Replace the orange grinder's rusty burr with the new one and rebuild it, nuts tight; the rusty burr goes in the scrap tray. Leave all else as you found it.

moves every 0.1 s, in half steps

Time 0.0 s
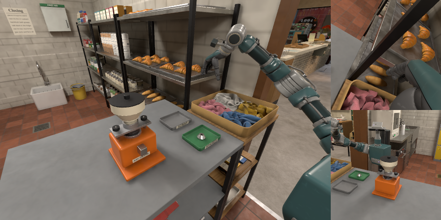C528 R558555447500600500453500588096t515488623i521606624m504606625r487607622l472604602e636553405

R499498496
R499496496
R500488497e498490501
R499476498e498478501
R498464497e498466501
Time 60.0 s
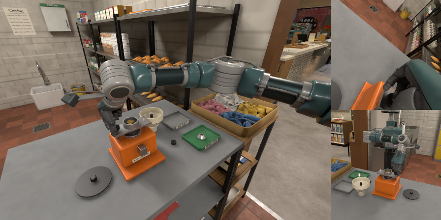C528 R452574353501600500438500579018t515524625i515570626m506544574r490540566l479539560e546532364

R488498548i500498500
R522500534e522498529
R539498529i499501500e529492539
R539498535t493502499e526498536
R525500532t492505499i500501500
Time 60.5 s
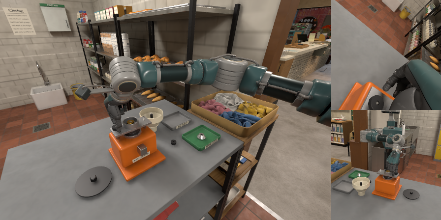C528 R456574362500600500438500579025t517517625i515570626m506544574r490540566l479539560e551531370

Rt491510498
Rt497506499
Rt498502500
R506498492
R526498469t500501500
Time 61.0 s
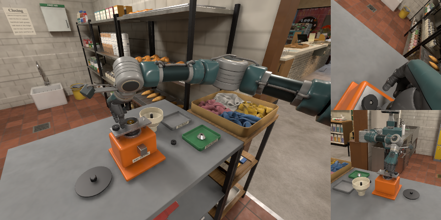C528 R458575362500600500438500579018t514524624i515570626m506544574r490540566l479539560e552531371

R539498446
R515498447t501499500
R481498463
R464500468
R461500465i501496499
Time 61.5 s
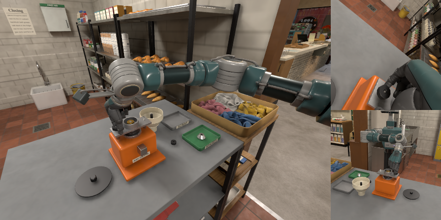C528 R457574353500600500439500579022t514524624i514577626m506544574r490540566l479539560e550531368

R456500498i502492499e475502466
R458500537i501492499e481500474
R488498548i500498500
R522500532i499501500
R537498531
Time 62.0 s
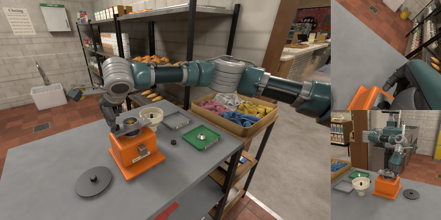C528 R453574358500600500438500578021t522520625i515570625m506544574r490540566l479539560e547531366

R540500531
R547500503t492506499
R546500464t493509499
R517500451t498503499
R482498461t501500500
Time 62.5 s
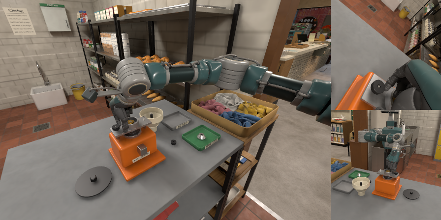C528 R461574355500600500439500579018t513524624i514571625m506544574r490540566l479539560e553532372

R465500467e468496461
R463500467i501497500e470496460
R458500496i502493499e475504466
R460498536i502492499e482506476
R488498548i500498500
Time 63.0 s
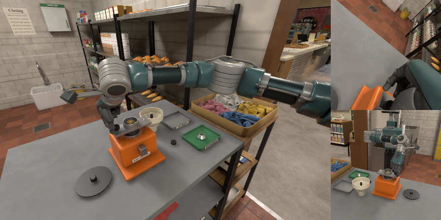C528 R450574356501600500438500579018t515523624i516569625m506544574r490540566l479539560e546531363

R522500534
R537498531t498501500i499501500
R540500531t493502500
R548500501t492505499
R546500464t492509498
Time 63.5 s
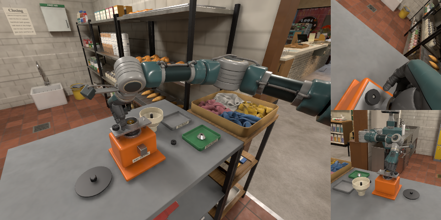C528 R460574360500600500438500579020t515522624i515570625m506544574r490540566l479539560e552532372

R517500451t498503499
R481498460t500501500e474496470
R465500467t502499501e467494460
R463500467i501497500
R459500498i502493500
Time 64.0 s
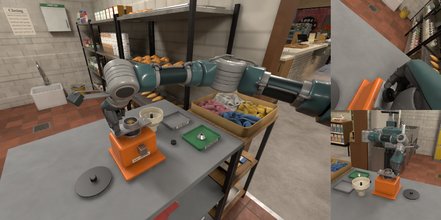C528 R454574351500600500438500579020t515523624i515573626m506544574r490540566l479539560e548531366

R460498536i501493500
R488498548i500498500
R522500532
R539498529i500501500
R536500535t494502499
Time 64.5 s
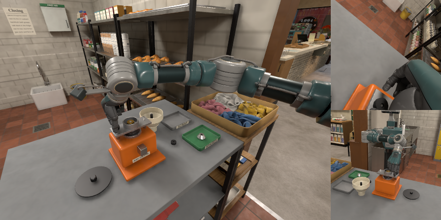C528 R455574359500600500438500578026t522516625i515570626m506544574r490540566l479539560e549532368

R523500530t492506499
R511500517t492511498
Rt497506499
Rt499502500
R506498492
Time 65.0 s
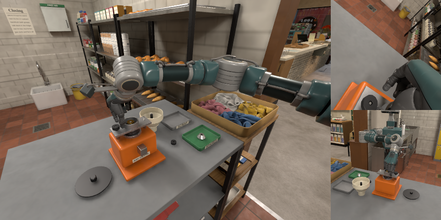C528 R457574363500600500438500579018t514524624i515570626m506544574r490540566l479539560e552532371

R523498469e506494506
R537498446e507492507
R517498448t501499500e496492493
R482500464
R464502468
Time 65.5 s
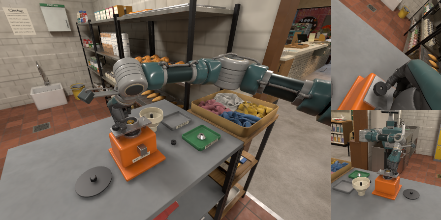C528 R459574355500600501439500579020t515524624i514575626m506544574r490540566l479539560e552530370

R461500465
R456500495i501493499
R457498536i501492499
R488500548i500498499
R523500533
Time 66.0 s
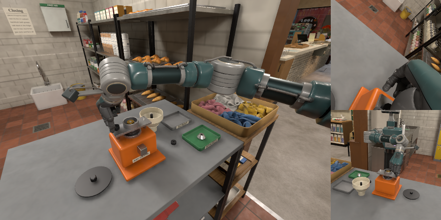C528 R451574357500600500438500578019t519522625i515569625m506544574r490540566l479539560e546532364

R539498529i500501500
R540500531t494502500
R547500503e529494533
R545500463t496508499e518488519
R515500449t499502499e497494494
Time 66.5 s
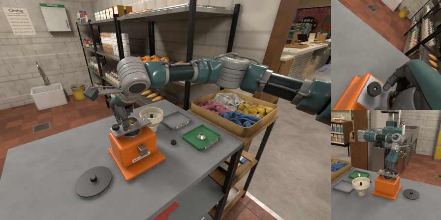C528 R462574357500600500438500579018t514524624i515570625m506544574r490540566l479539560e554531373

R481500460
R465500467t501499500
R464500468
R460498499i501492499
R461498540i500494499
